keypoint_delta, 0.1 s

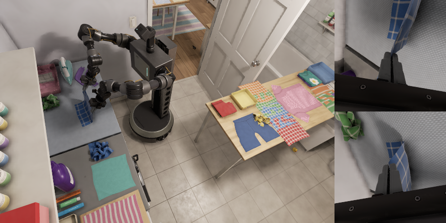R -564 1239 1018, -47 83 -30, 73 56 39, 2. L -454 1239 810, -53 82 -22, 73 57 38, 2. Base. Camera 2238, 8 83 56, 100 -9 0

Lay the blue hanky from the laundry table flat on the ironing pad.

R515522509498498498505503501 L516522509503503501496498498 B500500500
